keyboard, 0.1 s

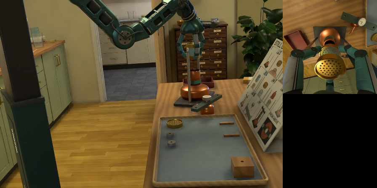R 199 276 1370, 1 100 0, -80 1 -59, 53, tips 0 -35 152, 30 17 152, -31 18 152. Base. Camera 484, -3 30 95, 100 9 0

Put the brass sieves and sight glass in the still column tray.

> r17 s1 x15
